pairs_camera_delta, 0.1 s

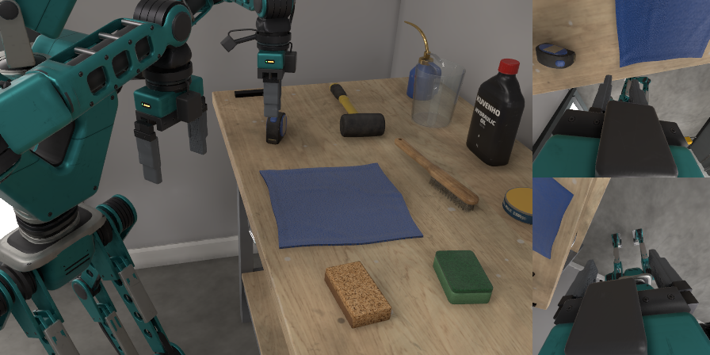R -138 -29 811, -1 85 53, -55 44 -71, 94. L 13 -144 1087, 0 89 45, -14 45 -88, 34. Camera 1486, 1 -85 -53

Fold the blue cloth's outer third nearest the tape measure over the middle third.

R: position x=+0 y=+0 z=+0 | L: position x=-7 y=+31 z=+9 rotation rx=-1.9 ry=-8.0 rz=-4.2
